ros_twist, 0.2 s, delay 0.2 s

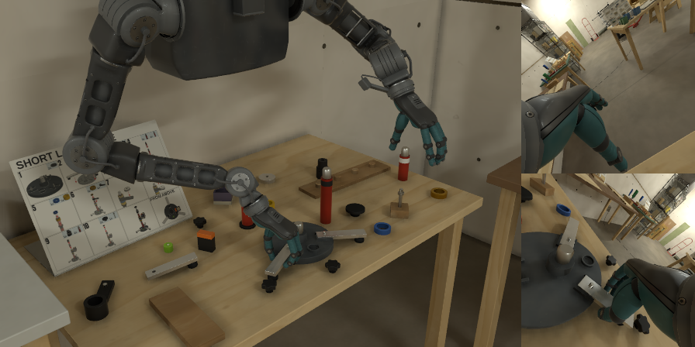R 216 -6 28, 2 -4 -100, 87 49 0, 30, tips 15 23 125, 21 68 126, 4 68 124, -12 66 121. L 376 263 281, 0 0 -100, -100 0 0, 96, tips 15 12 123, 21 -106 124, 4 -106 125, -13 -107 122. Base. Camera 1102 -769 805, -71 56 -42, 63 78 -2

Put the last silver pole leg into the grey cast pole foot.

right_twist: {linear: {x: 0.000, y: 0.000, z: 0.000}, angular: {x: 0.00, y: 0.00, z: 0.00}}
right_gripper: {position: 0.048}
right_thumb: {thumb_x: 0.000, thumb_y: 0.005, thumb_z: 0.002}
right_index: {index_x: 0.000, index_y: -0.006, index_z: 0.002}
right_middle: {middle_x: 0.000, middle_y: 0.001, middle_z: 0.005}
right_ring: {ring_x: 0.000, ring_y: 0.000, ring_z: 0.000}
left_twist: {linear: {x: 0.000, y: 0.000, z: 0.000}, angular: {x: 0.00, y: 0.00, z: 0.00}}
left_gripper: {position: 0.096}
left_thumb: {thumb_x: 0.000, thumb_y: 0.000, thumb_z: 0.000}
left_index: {index_x: 0.000, index_y: 0.000, index_z: 0.000}
left_middle: {middle_x: 0.000, middle_y: 0.000, middle_z: 0.000}
left_ring: {ring_x: 0.000, ring_y: 0.000, ring_z: 0.000}
cmd_vel: {linear: {x: 0.000, y: 0.000}, angular: {z: 0.00}}
